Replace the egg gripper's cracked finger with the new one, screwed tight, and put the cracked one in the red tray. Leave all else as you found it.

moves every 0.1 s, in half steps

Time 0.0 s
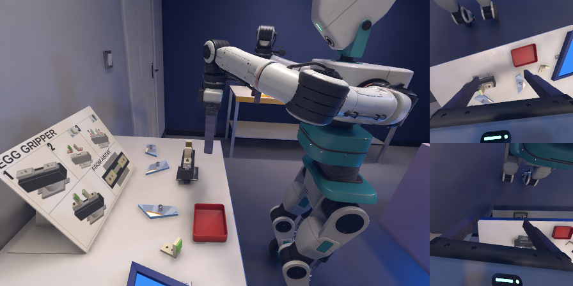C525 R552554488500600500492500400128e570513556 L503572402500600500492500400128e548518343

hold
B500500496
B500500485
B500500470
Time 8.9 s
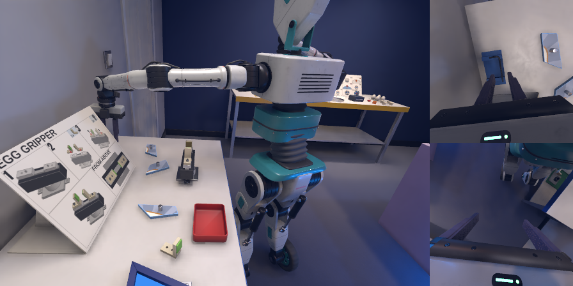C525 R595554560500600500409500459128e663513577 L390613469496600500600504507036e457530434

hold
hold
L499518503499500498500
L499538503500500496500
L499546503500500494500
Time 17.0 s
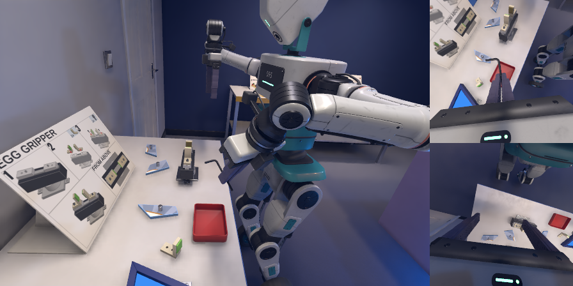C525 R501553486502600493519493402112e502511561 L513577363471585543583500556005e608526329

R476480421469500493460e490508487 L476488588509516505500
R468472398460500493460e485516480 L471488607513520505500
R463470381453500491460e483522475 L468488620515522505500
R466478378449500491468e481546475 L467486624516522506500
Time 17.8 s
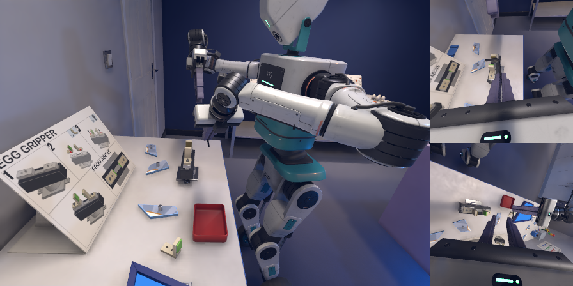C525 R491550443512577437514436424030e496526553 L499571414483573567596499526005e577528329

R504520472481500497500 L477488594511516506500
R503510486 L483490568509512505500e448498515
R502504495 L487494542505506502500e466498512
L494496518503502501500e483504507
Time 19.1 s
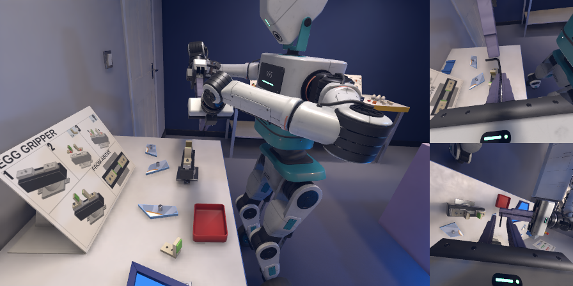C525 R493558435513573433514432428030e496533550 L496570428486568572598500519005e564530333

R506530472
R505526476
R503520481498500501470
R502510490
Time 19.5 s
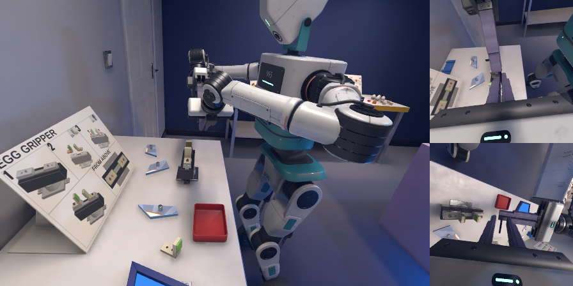C525 R494563430513573433514432428030e495536546 L496570428486568572598500519005e564530333

R499502498
hold
hold
hold
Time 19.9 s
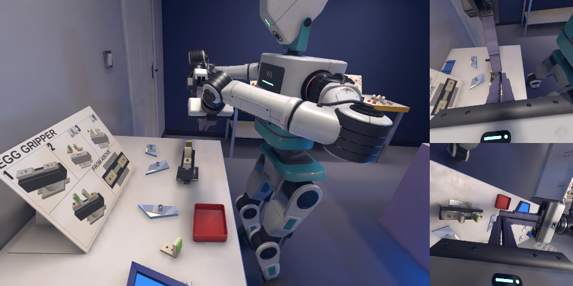C525 R494564430513573433514432428005e495536546 L496570428486568572598500519005e564530333

hold
hold
L500500500500500500525
hold
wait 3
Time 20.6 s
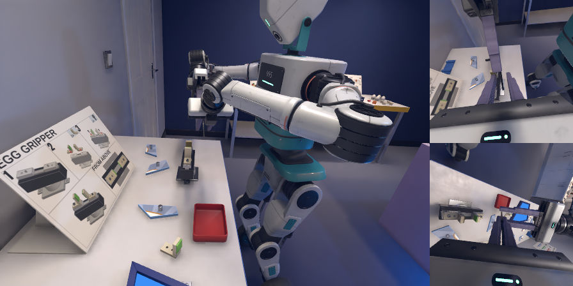C525 R494564430513573433514431429004e495536546 L496570428486568572598500519030e564530333

hold
L501494493
L503482481
L506466463500500500516
L514454444497500499500
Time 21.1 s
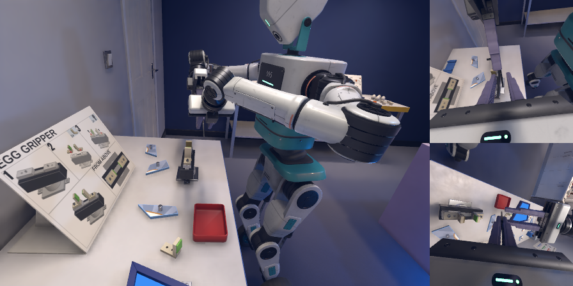C525 R494564430513573433514431429004e495536546 L497566424486568572598500519030e567529332

L529460436486502497500
L548478432469506498500
R500500500502504499500 L566494429455510495500
R498500501502510499500 L579502419442510492500
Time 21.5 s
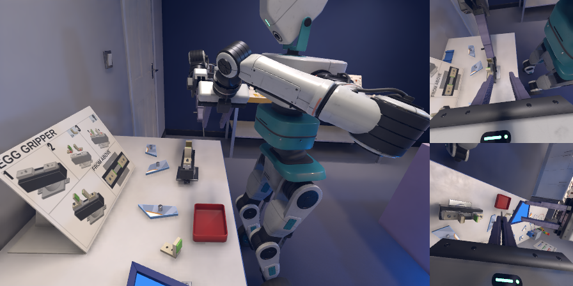C525 R493564430512573433513432428004e495536546 L507560409490582556599502515046e574524330

R494502502504518498500 L583504413438510491500e511468500
R492502506506528498500 L577502416440510492500e509470501
R490504508507540497500 L567500427449508491500e503478501
R489504509508550499500 L555500440458506492500e497482503
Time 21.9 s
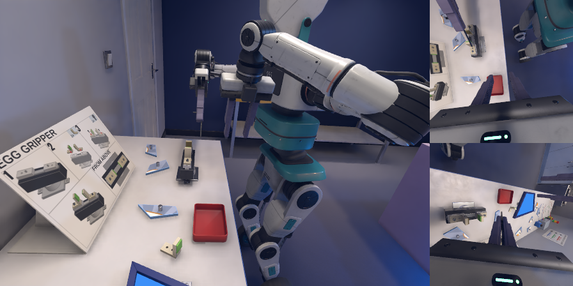C525 R492565431499576435496435424004e495533547 L523560391497598518600502508046e577518330

R485506511510560498500 L542500454467506494500
R483506516513570495500 L528500469477504497500
R482506518515580494500 L515500483488502496500
R483506522514588492500 L506500493495500498500
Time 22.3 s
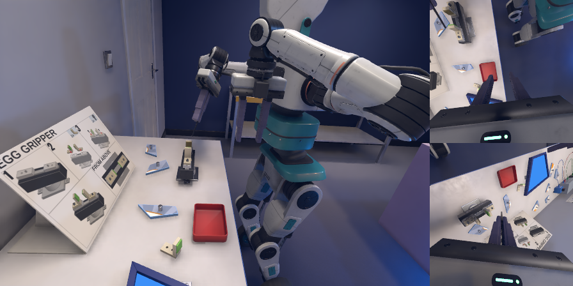C525 R488566434471582450456442431004e492525540 L530560384500600501600500505046e577516330

R484506524513592490500 L502500499
R485506526510594487500
R489506526505594485500e502466421
R494508526504592483500e510444435
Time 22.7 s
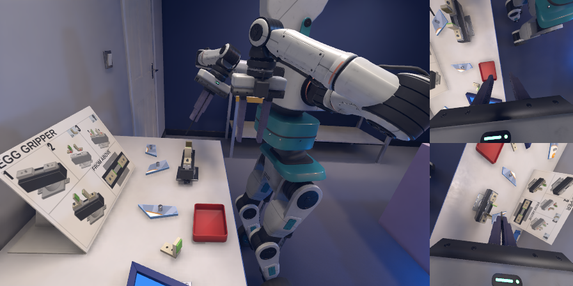C525 R485567440455588484416453475004e491518521 L530560384500600500600500506046e577516330

R497506525501592482500e518424445
R498504522499592483500e521432452
R500504522496592484500e517456463
R500506520492592486500e514466477
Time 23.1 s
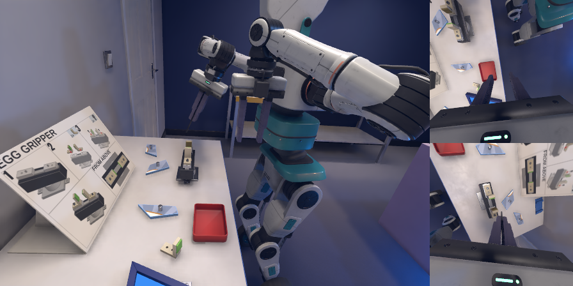C525 R485569445467593513414464537004e495504510 L530560384500600500600500506046e577516330

R501506517488592488500e509478490
R502504514486590488500e502498499
R501506513485590491500e495510509
R500506511485592491500e494510516
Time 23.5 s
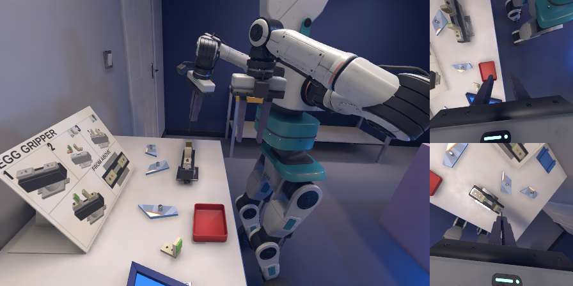C525 R485570448488597520457477587004e496503510 L530560384500600500600500506046e577516330

R499504509484592494500e493508525
R498506510483590501500
R497504508484588504500
R496504506486582504500
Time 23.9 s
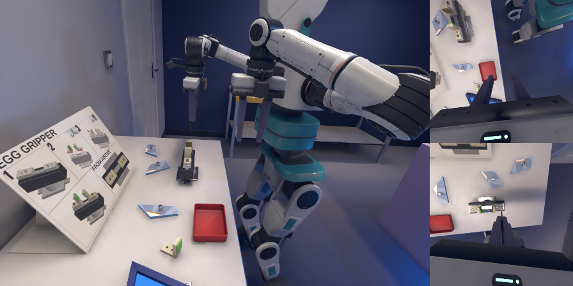C525 R485571450500599511524489597004e494504517 L530560384500600500600500506046e577516330

R493504505487574505500
R493504505489564505500
R495508504491552504500
R497520503492542501500
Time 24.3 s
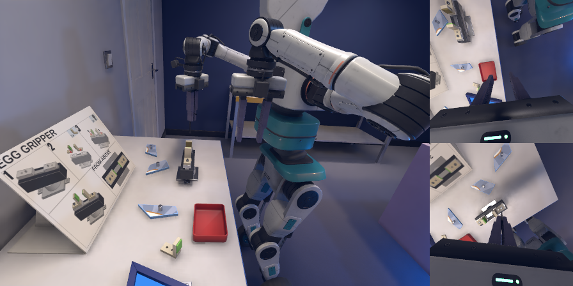C525 R483572451500600502567498574004e494503524 L530560384500600500600500506046e577516330

R499530503494528500500
R499536503498512501500
R500528500
R499514498500500500500
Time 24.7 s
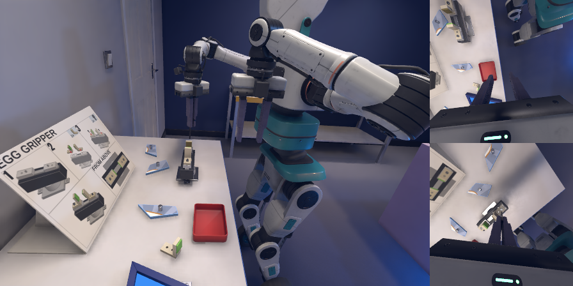C525 R483579452500600500576500565004e493506526 L530560384500600500600500506046e577516330

hold
R500500500
hold
hold
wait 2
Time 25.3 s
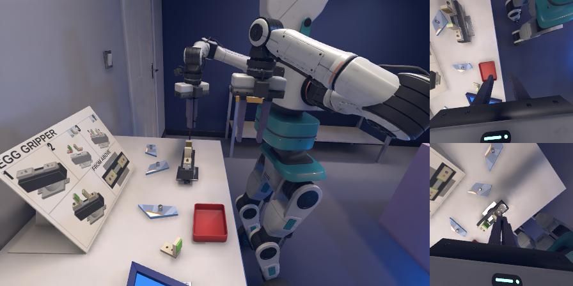C525 R483579451500600500576500565004e493506526 L530560384500600500600500506046e577516330

R501510497500508500500
R502522495500514500500
R503524497500514500500
R503520497500512500500
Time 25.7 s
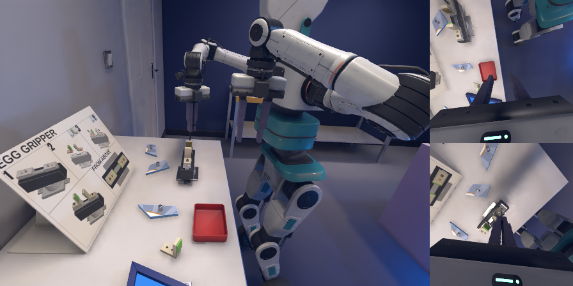C525 R484583451500600500582500558004e493508525 L530560384500600500600500506046e577516330

R501514497500508500500
R499508498500506500500
R499504498
hold
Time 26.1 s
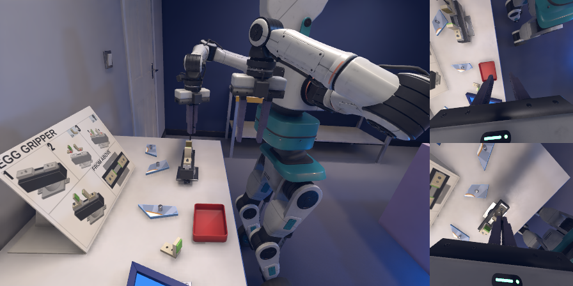C525 R484585450500600500584500555004e493509524 L530560384500600500600500506046e577516330

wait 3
R499500503
R496502506
R495504509
R494506507
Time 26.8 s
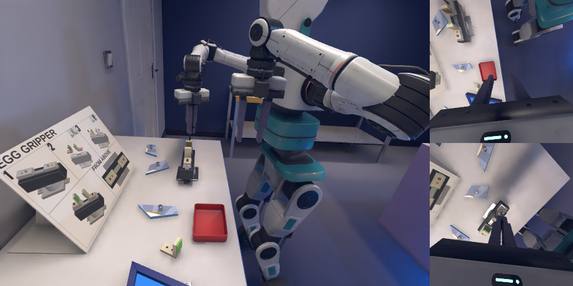C525 R483586451500600500584500555004e493509525 L530560384500600500600500506046e577516330

R497508503
R500510500
R500510500
R500508500
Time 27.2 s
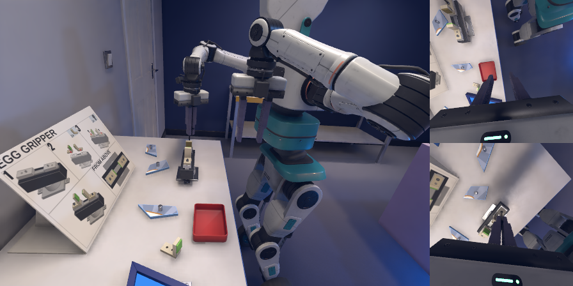C525 R483587452500600500584500555004e492510526 L530560384500600500600500506046e577516330

R500508500
hold
R500500500
hold
hold
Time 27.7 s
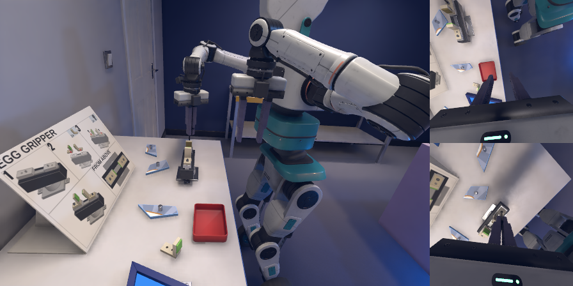C525 R483587452500600500584500555004e492510526 L530560384500600500600500506046e577516330

hold
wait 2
R503500501500456500500
R503500503500412500500
R504500505500398500500
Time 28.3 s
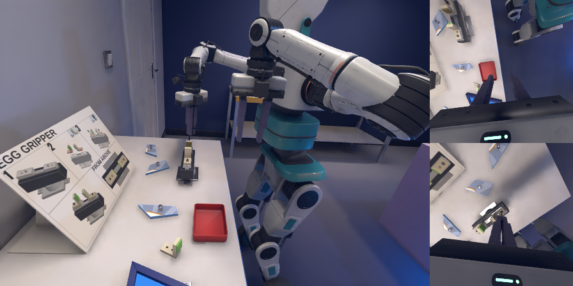C525 R483587452500600500562500579004e492511526 L530560384500600500600500506046e577516330

R502500506500396500500
R500500506500396500500
R500500506500398500500
R498500505500398500500
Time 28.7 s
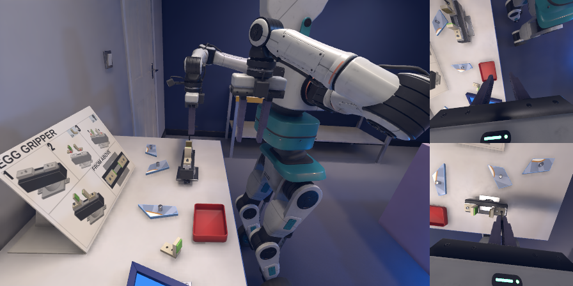C525 R483587454500600500488500599004e492514528 L530560384500600500600500506046e577516330

R498500505500396500500
R497500503500396500500
R495500504500396500500e500500506
R494500502500396500500
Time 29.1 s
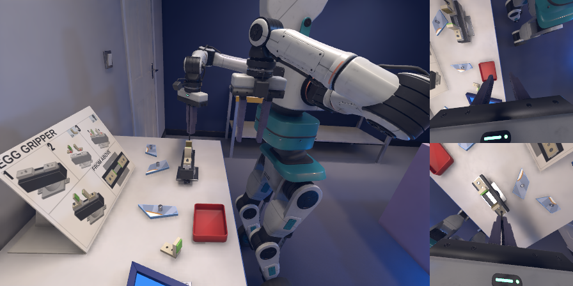C525 R483587455500600501421500561004e492515529 L530560384500600500600500506046e577516330

R494500502498398501500
R494500500500398500500
R493500499499396498500
R493500499499396498500
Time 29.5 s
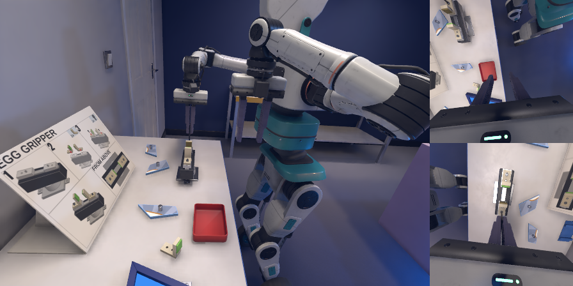C525 R481587455500600501401500487004e491517529 L530560384500600500600500506046e577516330

R494500496500396500500
R496500495500396500500
R495502493500398500500
R498502494498398501500
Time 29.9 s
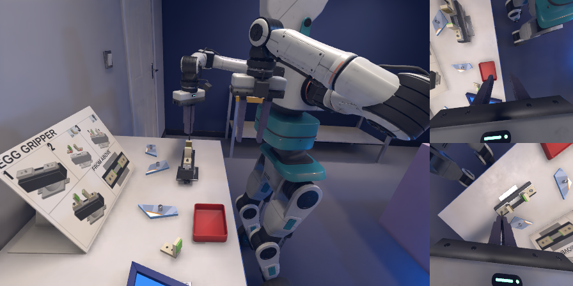C525 R480587455500600501432500427004e491519528 L530560384500600500600500506046e577516330

R498502494498396501500
R500502494500396500500
R501502491502398499500e500496489
R501502493502396499500e500498489
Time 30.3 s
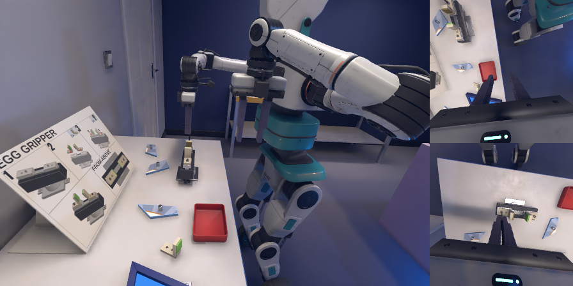C525 R480587453500600500514500401004e491519527 L530560384500600500600500506046e577516330

R504502494500396500500
R502502495499398498500
R503502497499404498500
R503502497500440500500
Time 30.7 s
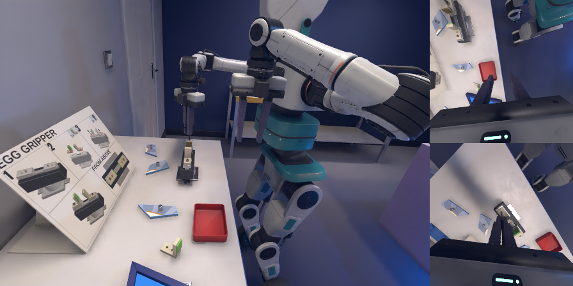C525 R480587452500600500579500438004e491521526 L530560384500600500600500506046e577516330

hold
hold
hold
R500494500
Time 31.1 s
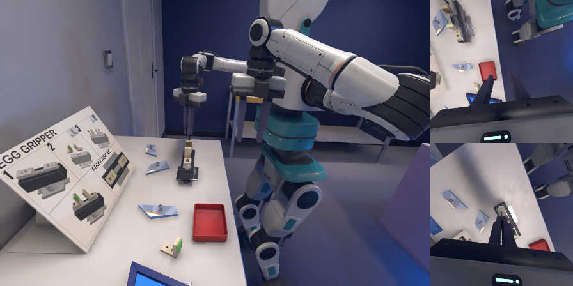C525 R481587452500600500584500446004e491521526 L530560384500600500600500506046e577516330

R500486500498508501500
R499486503498546501500
R497494503500586500500
R496498506499604498500
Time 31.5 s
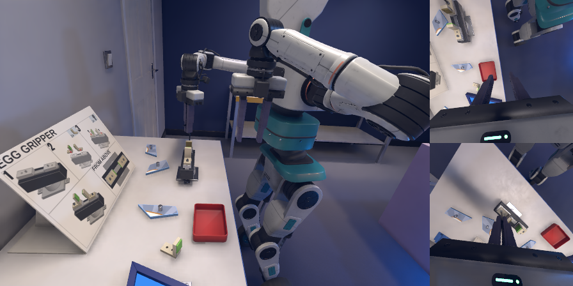C525 R480585452500600500553500415004e491519526 L530560384500600500600500506046e577516330

R496500506499606498500
R498500505500606500500e501488502
R500500504500608500500
R503500503500608500500
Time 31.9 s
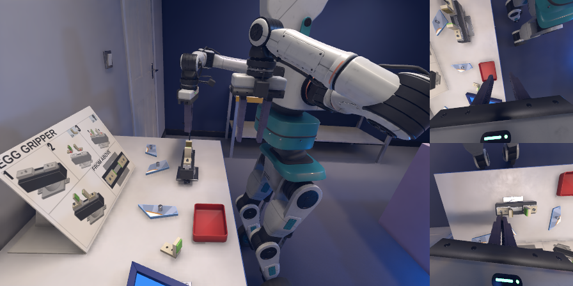C525 R480585453500600500474500404004e491518527 L530560384500600500600500506046e577516330

R504500505500606500500
R504500505500606500500
R504500505500608500500
R506500504498608501500
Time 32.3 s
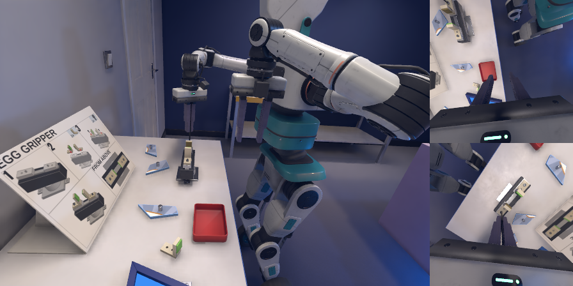C525 R481585454500600501417500444004e491517528 L530560384500600500600500506046e577516330

R507500501498606501500e502486506
R506500500499606498500
R508500499499608498500
R507500497500608500500
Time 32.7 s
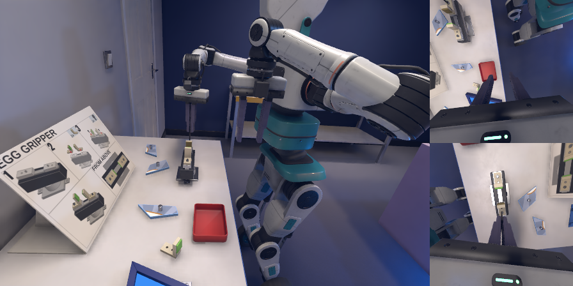C525 R483585454500600500405500532004e492514529 L530560384500600500600500506046e577516330

R507500495500608500500
R506500493500608500500
R504500494500606500500
R504498494500606500500e503482492
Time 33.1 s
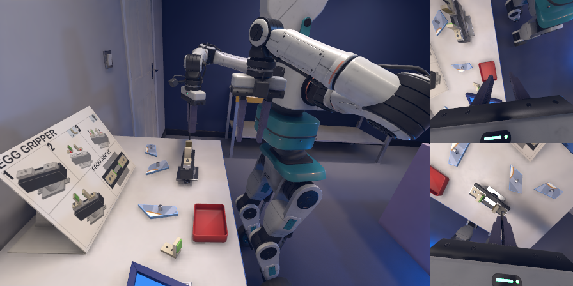C525 R484585453500600500459500591004e492513527 L530560384500600500600500506046e577516330

R503498492500608500500
R501500491500608500500
R499500492500606500500
R499500492500606500500
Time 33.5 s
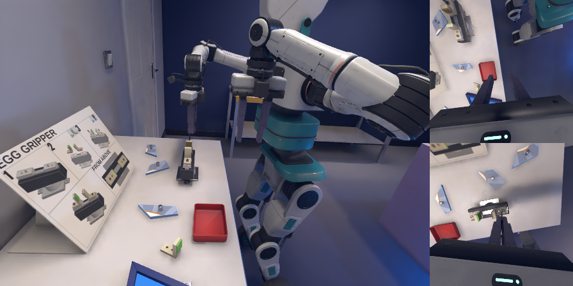C525 R484585451500600500538500592004e492510525 L530560384500600500600500506046e577516330

R497500493500608500500
R496500495500608500500
R496500495500600500500
R497500497500562500500
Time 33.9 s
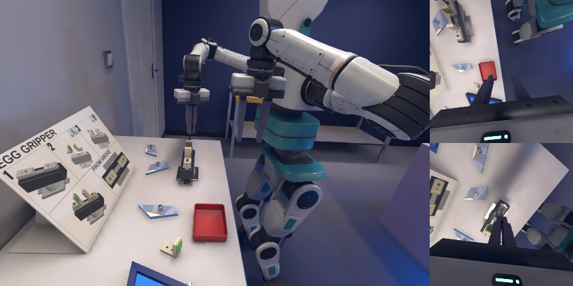C525 R483585450500600500591500541004e493507524 L530560384500600500600500506046e577516330

hold
hold
R500500500500500500500
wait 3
R498500505
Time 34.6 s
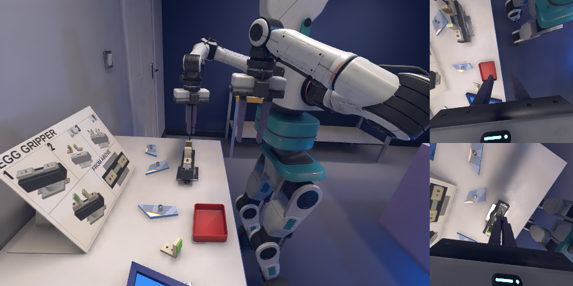C525 R483585450500600500593500538004e493507523 L530560384500600500600500506046e577516330

R498502510
R498502510
R498504505
R499504503
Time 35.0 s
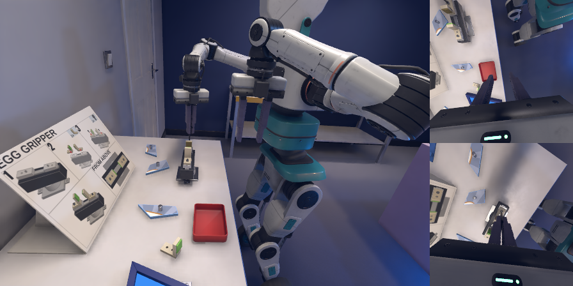C525 R482586451500600500593500538004e493507525 L530560384500600500600500506046e577516330

hold
R500504500
R500508500500492500500
R503506501500454500500
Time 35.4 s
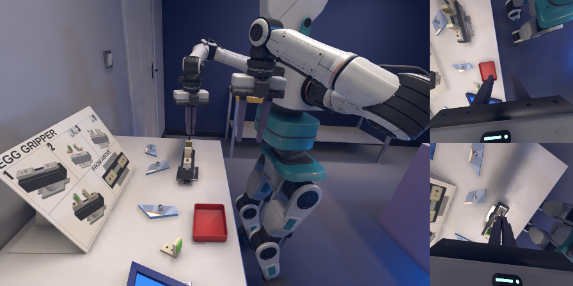C525 R482587452500600500590500544004e493508525 L530560384500600500600500506046e577516330

R505502502500416500500
R506500504500398500500
R504500505500394500500e499504509
R504500505500392500500
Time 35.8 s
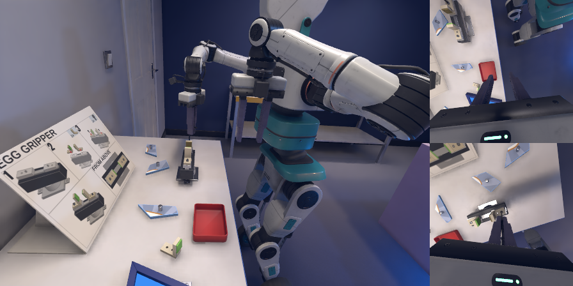C525 R483587453500600500533500594004e492510526 L530560384500600500600500506046e577516330

R502500506500392500500
R499500507499394498500
R499500507499394498500
R498500505500394500500
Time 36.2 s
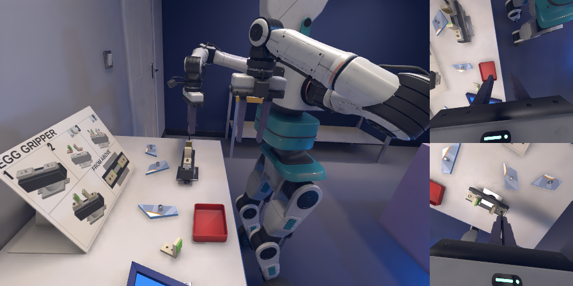C525 R483587454500600500454500589004e492512528 L530560384500600500600500506046e577516330

R495500504500392500500
R495500504500392500500
R494500502500394500500
R494500500500394500500
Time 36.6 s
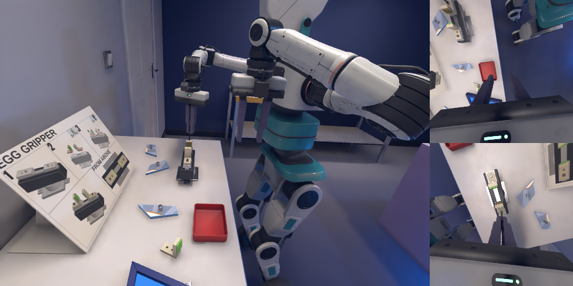C525 R482587455500600500404500528004e492515529 L530560384500600500600500506046e577516330

R494500500500394500500e500504504
R495500498500392500500
R495500498500392500500
R494500496499394498500
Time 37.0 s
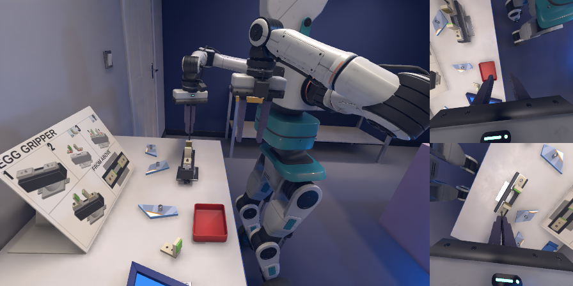C525 R481587455499600500414500449004e491516529 L530560384500600500600500506046e577516330

R496500495499394498500
R497500493500392500500
R497500493500392500500
R497500493499394498500
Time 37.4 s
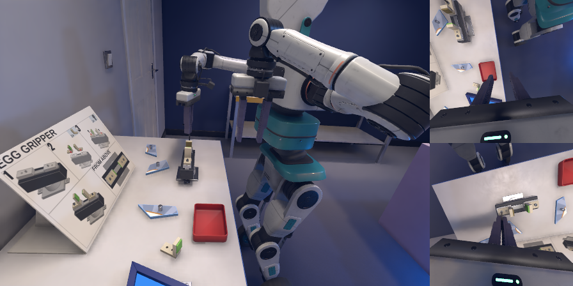C525 R480587454500600500479500402004e491518528 L530560384500600500600500506046e577516330

R501500493500394500500e500502494
R501500493500392500500
R503502492500392500500
R504502494500394500500
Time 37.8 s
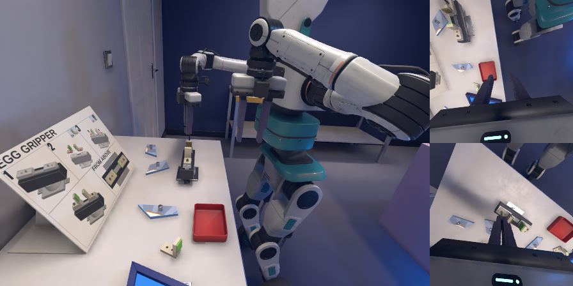C525 R480587452500600500548500412004e491519526 L530560384500600500600500506046e577516330

R505502496500402500500
R503502497500438500500
hold
hold
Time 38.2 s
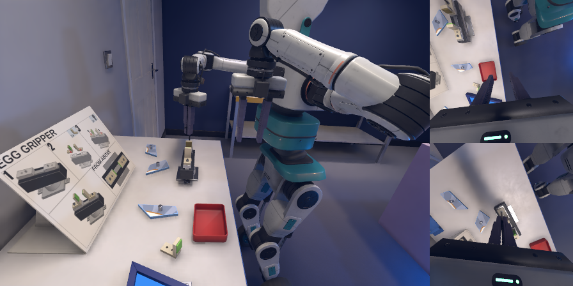C525 R481587452500600500583501444004e491520526 L530560384500600500600500506046e577516330

hold
R500494500
R498488501499508498500
R496486502499546498500
R497494503500586500500e502486504
